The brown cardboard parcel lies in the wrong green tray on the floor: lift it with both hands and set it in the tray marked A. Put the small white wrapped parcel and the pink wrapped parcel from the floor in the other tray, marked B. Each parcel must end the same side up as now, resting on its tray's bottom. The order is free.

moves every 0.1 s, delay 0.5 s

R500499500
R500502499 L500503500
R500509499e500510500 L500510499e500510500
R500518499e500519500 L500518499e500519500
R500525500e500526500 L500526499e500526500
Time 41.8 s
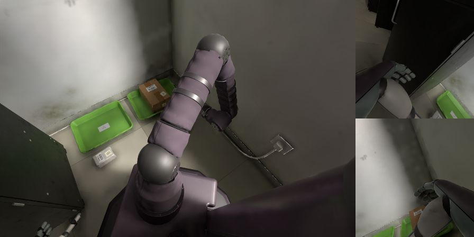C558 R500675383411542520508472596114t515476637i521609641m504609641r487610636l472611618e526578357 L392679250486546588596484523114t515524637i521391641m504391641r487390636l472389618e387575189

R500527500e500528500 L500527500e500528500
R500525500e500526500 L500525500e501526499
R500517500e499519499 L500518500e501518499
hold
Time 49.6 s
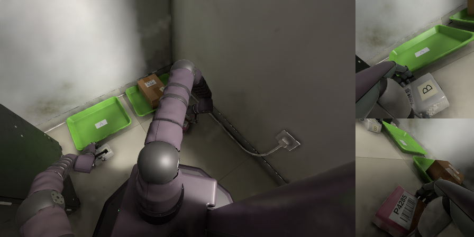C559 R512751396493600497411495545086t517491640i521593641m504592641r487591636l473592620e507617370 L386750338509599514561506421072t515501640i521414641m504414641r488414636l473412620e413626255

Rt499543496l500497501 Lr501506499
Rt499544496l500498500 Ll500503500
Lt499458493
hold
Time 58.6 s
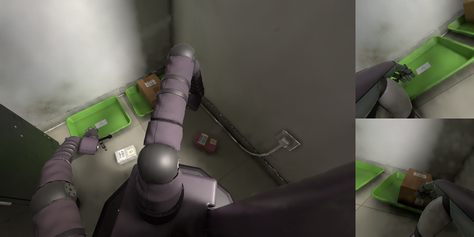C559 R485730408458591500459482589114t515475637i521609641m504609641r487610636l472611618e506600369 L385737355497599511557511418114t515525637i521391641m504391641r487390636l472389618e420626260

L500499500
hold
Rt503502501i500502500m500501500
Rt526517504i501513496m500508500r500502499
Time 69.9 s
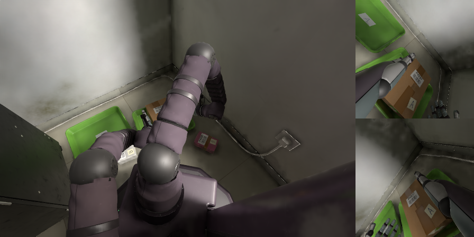C559 R496704386404526489503550587030t561619583i527656615m504671617r482661611l459636597e520595364 L478702379561529573572442463031t561382583i527341610m504330616r482338611l459366599e454600274

R481514494500501499500 L513514510e510527501
R483503490499499500500 L517503508501501499500
R485498488499497502500 L517498506502503498500
R488495488499496503500i500503496 L515496503502504497500
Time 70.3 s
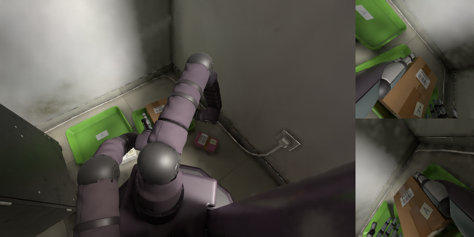C559 R492718387404525490505551586029t559619583i527656615m504671617r482661611l459636597e521607366 L477716381563529572572443460031t561382583i527341610m504330616r482338611l459366599e451616275

R489493488499495503500i499497503 L514492502502504497500m500501502r500501500
R490484490498495503500i500496504l500501499 L513483501m500501502r500505504
R491473492i500498501m500496504r500497504 L512471501i500503504m501501503r500506506l500500499
R491461494i500495504l499501499 L512457502i500504505m501503504r501503502l500500499
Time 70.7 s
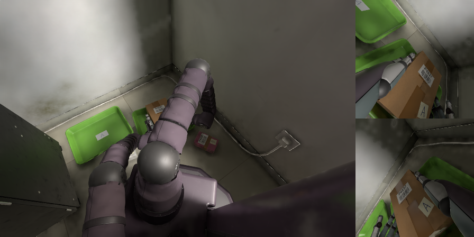C559 R486725386404526491506552585030t561619583i527657614m504671617r482661611l459636597e520613367 L480724384564528572571443459031t561382583i527341610m504330616r482338611l459366599e453627274

R491455495i501498501m501495506r500495506l500499500 L511449503i502505505m502504505r503507507
R491459495i501494504l500498501 L511453503i502504505m502505506r503503502l501500498
R491467495i501495503m501494507r500494507l500498502 L511461503i502506507r504507506l501500498
R491479496i502498500m501493508r501493508 L511475503r503503501l501499497
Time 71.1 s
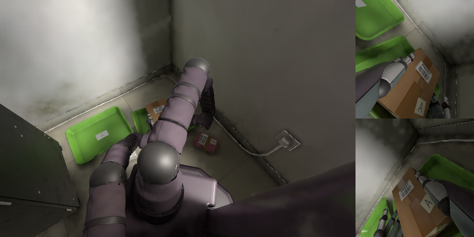C559 R485723383404525490505552585034t561619583i527661608m504674612r482664607l459638595e519611367 L482723384565528570570442458035t561382583i526337606m503326612r481336608l458363596e452627274

Ri502495504m501492509r501493509l501498501 L510486502i502506507
Ri502497503m502492509r502492509l501499499 Li501507507r502502500l500500498
Ri502497504m503491510r502493508 L510496501i501508508r501503502
Ri502497504r502492509l501501497 Li501508509m500506508r501504504l500501501
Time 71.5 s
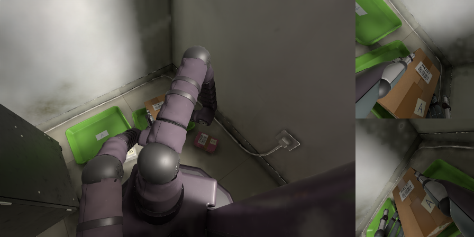C559 R485710383404526490506552585035t561619583i526663606m504675611r481665607l458638595e517598366 L483710384565528571570442459034t561382583i526338607m504327613r480337609l458364596e453612275

Ri501497505m503491510r503492509l501499499 Li501507508m500507508r500504505l500502502
R486497494i501496506m503490511l500499502 L504496499i501508509m500508509r500504506l500502503
R476496490l500498503 L495495495i501509510m500508509r500505507l500502504
R462496485500494504500i501495506m504489512l500500501 L481495490503503497500m500510511r500505507l500502504
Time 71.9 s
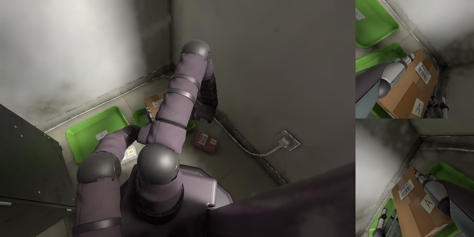C559 R485706383404526490506553584034t561619583i527661605m503674612r480663609l458636597e516593365 L483705384565528571570442459035t561382583i527338606m505325612r482336605l459361591e454608275

R450496481500493504500i501494507m504489512r503491509l500499501 L470494485503502497500i502509510m500511512r500505507e462498489
R442496477500492504500i501494508m504488513r503491510 L462494482503502497500i502510511m500512512r500505507l500502503e457500488
R437495476500492505500i501496505m503488513r503490510 L459494481503502497500i502510511m500512512r500505507l500502503e454499484
R435495476500491505500i500495506m503487513l500500501 L457494482503502497500i502510511m500512512r500506507l501503503e455501483
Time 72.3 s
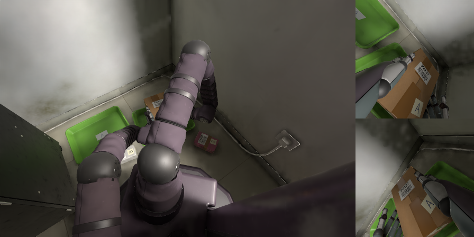C559 R485706383404526490506553584034t561619583i527662606m503674612r481663608l459635595e516593365 L483705384565528571570442459035t561382583i527338606m504325612r482336605l459362591e453608275

R434496476i500494507m503487513r503490510 L457495483503502497500r500506508l501503504e456504482
R433496477499491504500m503487514 L456495485503502497500m500512512r500506507l501503504e455507480
R433496478l500501499 L456495486m500512512r500506507l501502503e455509478
R432496479499491505500 L456494488504503497500m500512512r500504505e457512478
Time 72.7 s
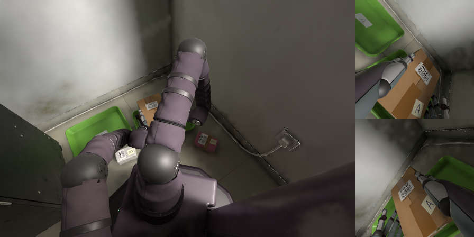C559 R473705378404526489505553585033t561619583i528661608m504673614r481662609l459635596e513591366 L470704379563528572571442460033t561382583i527339608m504327614r482337608l458363594e445605272

R432496480499491505500i499494506m503487513 L456495489504503497500i503509509m500512512r500505505e459514477
R432496481499491505500i499494507 L455496490504502497500r501507507l501501501e463514477
R431496482r502490510 L455495492504502497500m500512513
R431496483499491505500i499494507m503486513 L455495494504502497500r500505505
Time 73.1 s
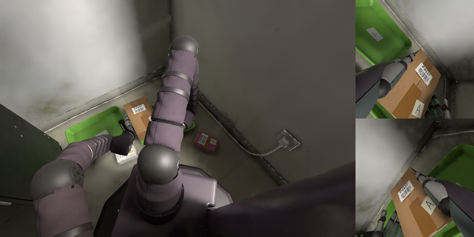C559 R455705372404526486502552585032t561619583i528660609m504672615r482661610l459635597e506591367 L451704373560528575573442463032t561382583i526341610m504329615r482338611l458364596e433602267

R430496484m503486513 L455496496i503508508m500511511r500505505
R431497485499491505500i499494506r502491510 L455496497504503497500l500500501
R430496486499491505500m503487513r502491510 L454496498504503497500l500499500
R430496487 L454496498504502497500i503508508
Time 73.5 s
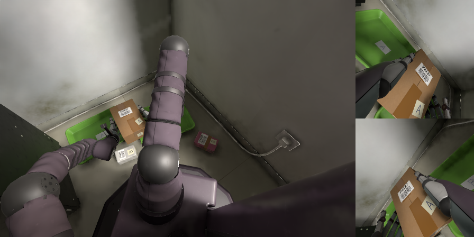C559 R436705368405526483500553585032t561619583i528660609m504672615r482661611l459636596e498592369 L432704368558529576574442465031t561382583i526341611m504330616r482339611l459365597e420604260

R430496486499491504500m503487513 L454497499
R434501486r502492509e467517499 L458502499504503497500i504507507
R440509487499492505500r502492508e470526500 L463509500504503497500
R452520488r502493508e477536502 L476521502l500500499
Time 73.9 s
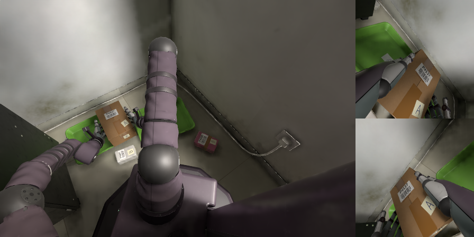C559 R416706365405526481497553585031t561619583i527659610m504671616r482661611l459636596e488594370 L412704365556529578575442468031t561382583i527341611m504329616r482339611l459364597e412607255

R467530489499493505500 L490530504i503507507
R480532490r503490509 L503533505
R487527491r502492507 L510528505
R489520491r503489510 L512521506i503506506
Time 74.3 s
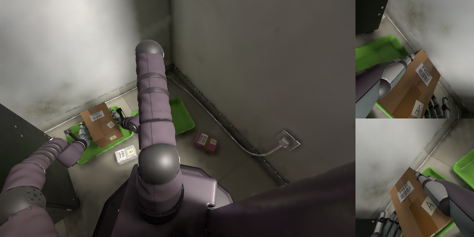C559 R396706363406526477495553585031t561619583i527659610m504670616r482661612l459636596e477597370 L393705363553528580576442470031t561382583i527341611m504329616r482339611l459364597e412610255

R490515490r502493507 L512516506
R490510490 L512511506l499499497
R490504490499494504500 Li502506506m501512512r501506506l499498496
Ll499497494
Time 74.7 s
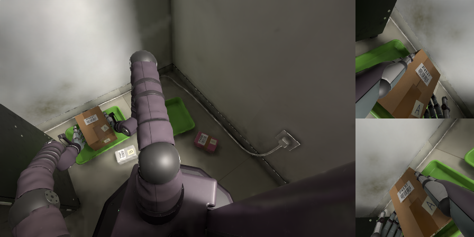C559 R387717362406526476493553585031t561619583i527659610m504671616r482661612l459636596e471608370 L383715362552529580576443471031t561382583i527341611m504329616r482339611l459365598e413624255

Lr501505506l498496493
Rr500493507 Li500506507r501506507l498496492
Ri498495506 Lr501505506l499498497
R491497492m501488513r499494506 L510498504504505497500i499506507m501512512l500499498
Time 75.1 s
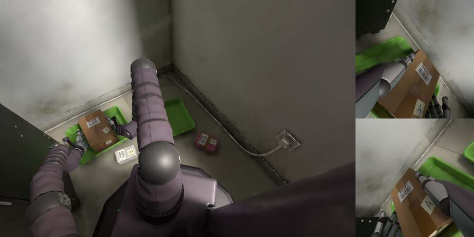C559 R387724362406526476493552585031t561619583i528659610m505671616r483661611l459636596e470615370 L383723362552529580576442471032t561382583i528341610m503329616r481339611l459365598e415633255

R496499499499497503500 L502500502502503498500
R501501507500500502500i497495506 L494502499501500500500i499506506m502512512l500499499
R505500510500500501500m501487513r499494506 L490501496i498505505
R508496509499499502500i498496504m500491507 L489497493i498504503m502508507r500503503
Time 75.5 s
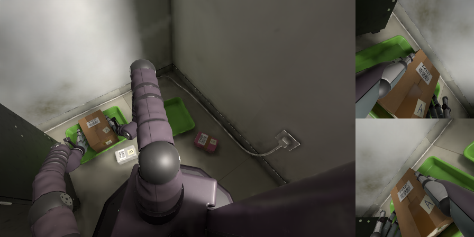C558 R384722364407527476493551585031t561619583i528659610m505670616r483660612l459636596e467613372 L381720364551529581577443472032t561382583i529341610m504329616r482339611l458363595e414631257

R511488501i501503496m500497502r499504497 L491487493i499498498m501506506r499497497l500498497
R515481492i502505494r499507494 L493477494i500495495m501505505r499495495
R525477484499498501500m499506495r500505494e517481503 L496466496i500494494m499493493r500496495e492464501
R536478481499499500500m499509491r500502497e522480503 L498459497m499491491l500499498
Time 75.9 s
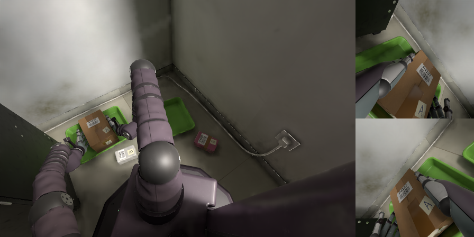C559 R387725363406528478495551586028t561619583i527656614m505667621r483657615l459636596e469616370 L382724362550530581578444473028t561382583i529344614m504333620r482342615l458364597e416634255

R548488481499498499500i500501499m499508491e526488503 L505455498499500500500m499490490l500499498
R557499484498498498500e528495503 L511454499m499495494r500499499l500499498
R563507487498497498500e530501503 L523456502498500499500
R564510487497497498500e531504502 L531461504498500498500m500499499
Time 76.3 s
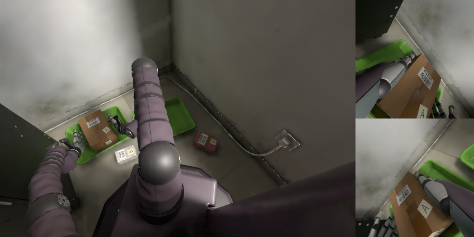C559 R390723364406527478494551586025t561619583i526657612m505660627r482659614l459636596e471613371 L379721360551529581577443472024t561382583i527344613m505342629r482341614l459363596e414632254

R565509486 L541469505498500498500
R565507484498499499500 L546477504497499498500
R565502482498499499500 L547488496497499498500
R564500479 L545498486497499498500
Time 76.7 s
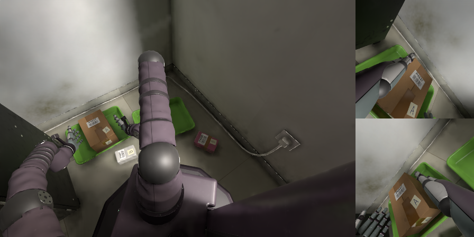C559 R405718358407528476494552585031t561619583i527659610m504670617r482661611l459636596e479608372 L379707360551529581577443472031t561382583i527341610m504331617r482339611l459366599e411615254

R563497477499500499500 L537511474497500498500
R563494475499500499500 L530519466497500498500
R562492475 L523524460
R562492475499500499500 L519527457498500498500
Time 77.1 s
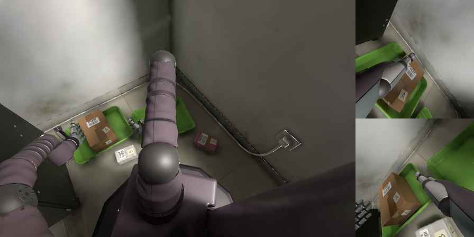C559 R427721353408529473493555583031t561619583i527659610m504670616r482661611l459636596e490609372 L391695361550530581577441475032t561382583i527341610m504329616r482339611l459366599e414599254

R562492475 L515527458
R562493475499501500500 L513526459498500499500
R558493477499501500500 L512524463498500499500
R552494479 L511521468
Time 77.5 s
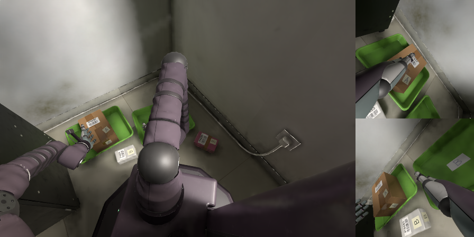C559 R449720346409530473494556583031t561619583i527659610m504670616r482661611l459636596e501610372 L405697354550533580576438478031t561382583i527341610m504330616r482339611l459366599e410594250

R541495483499500500500 L509517474499500499500
R530496487 L507512481
R517497493 L504507489
R507498497500500500500
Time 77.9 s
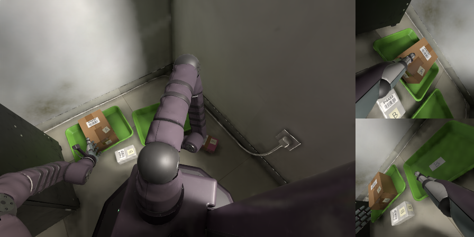C559 R470718337409531473495557582031t561619583i527659610m504670616r482661611l459636596e512610369 L410707340550534580575437480031t561382583i527341610m504330616r482339611l459366599e410593249

L500500498
hold
hold
hold
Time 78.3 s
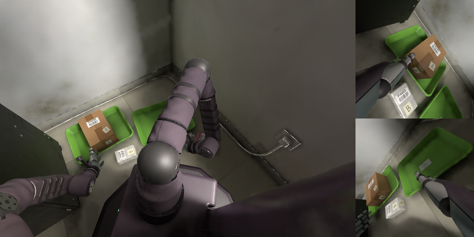C559 R485716331409531474496558582031t561619583i527659610m504670616r482661611l459636596e520612367 L413713331550535579574436481031t561382583i527341610m504330616r482339611l459366599e409595250

R498510502 L500507501
R497521504 L499514503
R495533506 L498522504
R494536507 L497524505
R494530510 L497526505
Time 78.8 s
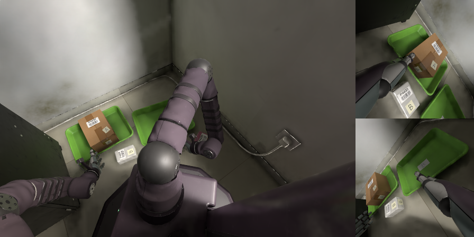C559 R487716330409531474496558582031t561619583i527659610m504670616r482661611l459636596e521612366 L414714329550535579574436481031t561382583i527341610m504330616r482339611l459366599e409595250

R495520513 L497526505
R496510515 L497520507
R496504518 L497513509
R494500525 L496506512
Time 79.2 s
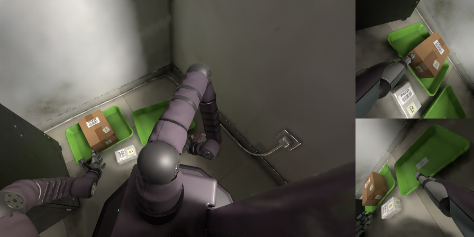C559 R486723332409531473496558582031t561619583i527659610m504670616r482661611l459636596e521617366 L414719330550535579574436481031t561382583i527341610m504330616r482339611l459366599e409599251

R493499532 L496503512
R491499538 L495500513
R491499542 L496500514
R490499544 L495499518
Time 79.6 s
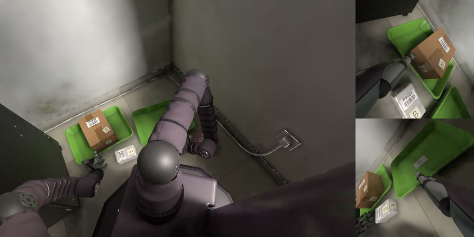C559 R484731336409531473496558581031t561619583i527659610m504670616r482661611l459636596e520623366 L413727332550534579574435481031t561382583i527341610m504330616r482339611l459366599e409608252

R491499545 L493499523500501500500
R490498545m501501500 L491498527m504500500
R490499544 L490498529
R490499544m501500500 L490498529m505501501
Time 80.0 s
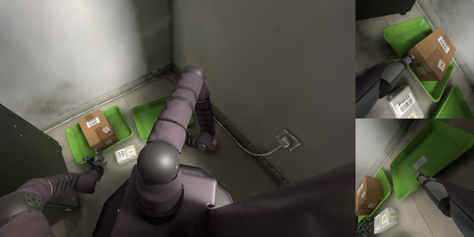C559 R482731347409531473496558581031t561619583i527659610m504670617r482661611l459636596e517620368 L411729336550534579574435481032t561382583i527341610m504330616r482339611l459366599e409611252

R491499545m501499501 L490497529501501501500m505501501
R491499545 L491498525m506501502
R490498545m501501498 L493497521
R490499544m501502497 L495498515500501501500m506502502
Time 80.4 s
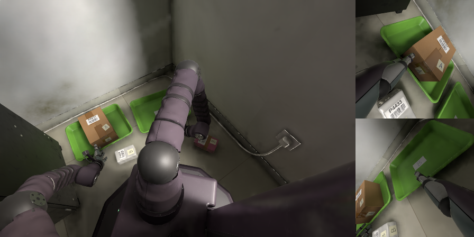C559 R479731362409531473496558581032t561619583i527659610m504671616r482661611l459636596e511616370 L409729344551534579573435481032t561382583i527341610m501329615r482339611l459366599e410615253

R490498542m500502498 L496498511m506502502
R492499535m500501499 L498498507
R494499527m500499501
R496499516 L500498499
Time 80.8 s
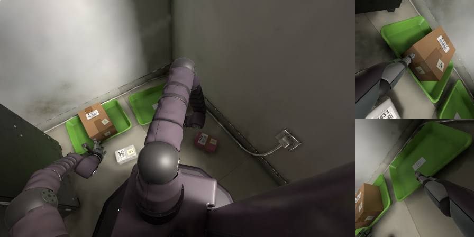C559 R476731378409531473495558581031t561619583i527659610m504670617r482661611l459636596e507615371 L406729353552534579573434480032t561382583i527341610m503328615r482339611l459366599e413619256

L501498496m506502501
R501499499 L501498493
R502499493 L502497491
R503497487 L503497489m503501501
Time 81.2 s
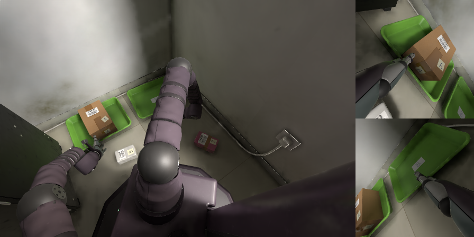C559 R473731391409531473495558581032t561619583i527659610m504671615r482661611l459636596e503615371 L405729356552534578572434480032t561382583i527341610m503329616r482339611l459366599e416621258

R503495485 L503496489m501502502
R503495488 L503497492m497498499
Lm496497498
R501498498500500500500
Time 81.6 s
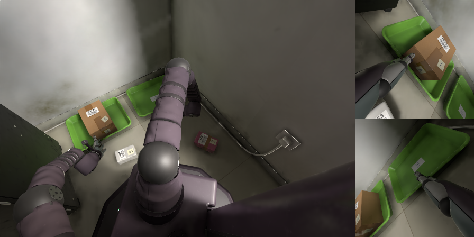C559 R472731394409531473496558581031t561619583i527659610m504671616r482661611l459636596e502615371 L405729355552534578573434480031t561382583i527341610m506331617r482339611l459366599e415620258

R500499500 Lm498500500
hold
hold
Rt504497501i500498502m500499500
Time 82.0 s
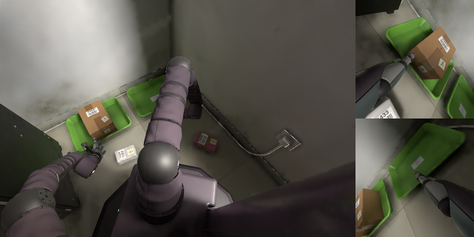C559 R473730389409531474496558582031t561619583i527659610m504671616r482661611l459636596e504614371 L406728352552535578573435480031t561382583i527341610m507330617r482339611l459366599e412618255

Rt523477513i498487512m500491508r501497503l500500501 L500499500
Rt527442535i496471523m500472519r502486512l502496505
Rt499408550i495461524m500458521r504472519l507489512
Rt446392542i496468515m499458514r504461519l511481517
Rt435419519i498480507m500469505r503467511l510480516
Rr502480504
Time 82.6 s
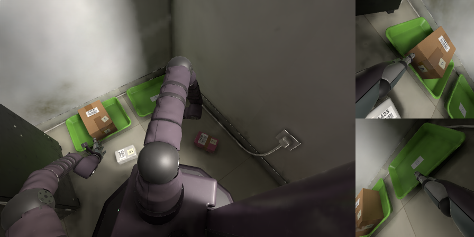C559 R473730389409531474496558581031t562618583i527659611m504670616r482661611l459636596e504614371 L406728352552535578573435480032t561382583i527341610m504329616r482339611l459366599e412618255

Rt484482495i500497501m500494500l502495503
Rt490493498l500498501
hold
R501499499 L500498499
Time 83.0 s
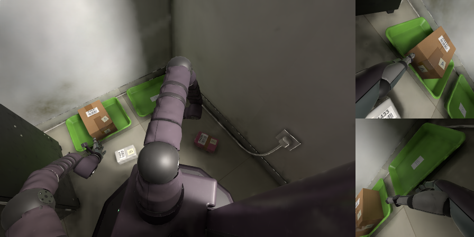C559 R473730389409531474496558582085t565521638i522617638m504625640r486630632l466625609e504614371 L406728352552535578573435480032t561382583i527341610m504329616r482339611l459366599e412618255

R507499499502503498500 L502490494499500501500
R516498499504506495500 L504479488498499502500
R527497499507510491500 L507464480496499503500
R535497499509512489500 L509453473495499503500
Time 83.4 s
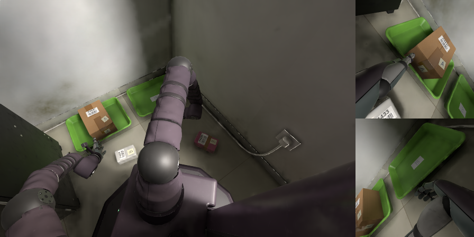C559 R473730389409531474496558582114t519476638i521609640m504610641r488610636l472610619e504614371 L406728352552535578573435480032t561382583i527341610m504329616r482339611l459366599e412618255

R540498498511514487500 L508446467494499504500
R542498498512515486500 L506444462494498504500
R543498497512516486500 L504444459493498504500
R544498497512516486500 L501445457493498504500
